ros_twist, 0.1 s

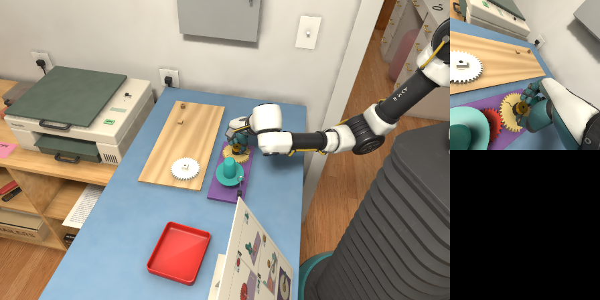R 430 -412 57, 1 -3 -100, 21 -98 3, 32, tips 15 23 124, 24 70 125, 7 70 125, -10 40 66, -22 39 60. Base. Camera 700 273 783, -22 -67 -71, -95 30 2

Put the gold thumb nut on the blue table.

twist: {linear: {x: 0.002, y: -0.003, z: -0.004}, angular: {x: 0.01, y: -0.02, z: 0.07}}
gripper: {position: 0.024}
thumb: {thumb_x: 0.001, thumb_y: 0.082, thumb_z: 0.000}
index: {index_x: 0.000, index_y: -0.051, index_z: 0.000}
middle: {middle_x: 0.000, middle_y: -0.050, middle_z: 0.000}
ring: {ring_x: 0.000, ring_y: 0.000, ring_z: 0.000}
little: {little_x: 0.000, little_y: 0.000, little_z: 0.000}
cmd_vel: {linear: {x: 0.000, y: 0.000}, angular: {z: 0.00}}
